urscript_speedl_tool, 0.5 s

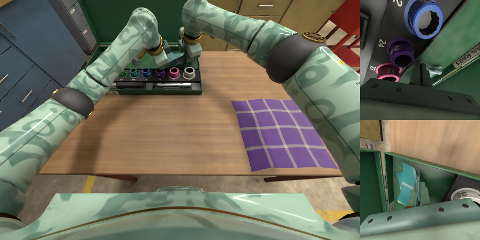R 32 348 531, -8 92 38, 40 37 -84, 5. L -65 348 489, 18 87 46, -40 -36 84, 3. Base. Head 0 60. Camera 384, 0 87 50, 100 0 0

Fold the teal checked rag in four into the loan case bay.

speedl(in_tool([0.000, -0.001, 0.002, 0.00, 0.00, 0.00]), a=5) # right
rq_move(163) # right
speedl(in_tool([0.000, -0.001, 0.001, 0.00, 0.00, 0.00]), a=5) # left
rq_move(217) # left
set_base([0.000, 0.000, 0.000])
set_head([0.00, 0.00])
